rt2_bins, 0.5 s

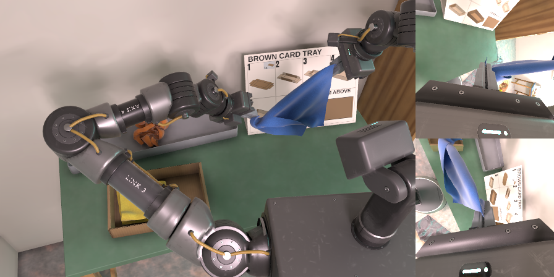R 503 -46 487, 35 32 -88, 90 14 41, 2. L 468 153 379, 33 -65 -69, -20 -76 62, 2. Base. Camera -242 295 1203, 61 -2 -79, -6 -100 -2

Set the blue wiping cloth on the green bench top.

0 127 131 134 118 120 125 245 129 127 114 129 112 107 197 128 128 128
